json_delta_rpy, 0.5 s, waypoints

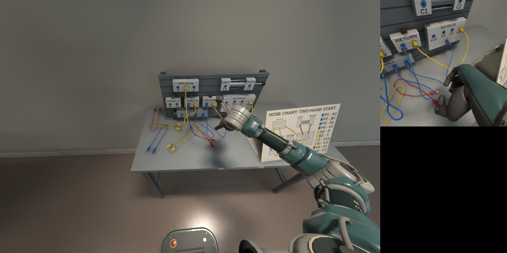R 564 -206 950, 27 39 -88, 59 -79 -17, 12, tips 18 27 106, 17 67 108, 7 43 74, -10 40 66, -21 39 60. Base. Head -5 48. Camera 131 -15 1450, 67 -5 -74, -9 -100 -1

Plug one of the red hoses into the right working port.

{"arm": {"position": {"x": 0.4, "y": 1.1, "z": 0.0}, "rotation": {"roll": -0.1, "pitch": 0.0, "yaw": 0.0}, "grip": 0.14, "thumb": {"thumb_x": -0.7, "thumb_y": -0.8, "thumb_z": 0.7}, "index": {"index_x": 0.0, "index_y": -0.1, "index_z": 0.0}, "middle": {"middle_x": 0.0, "middle_y": 0.0, "middle_z": 0.1}, "ring": {"ring_x": 0.0, "ring_y": -0.1, "ring_z": 0.0}, "little": {"little_x": 0.6, "little_y": 0.0, "little_z": -0.8}}, "base": {"forward": 15.8, "left": 69.2, "turn_left": -6.1}, "head": {"pan": -0.1, "tilt": 0.0}}
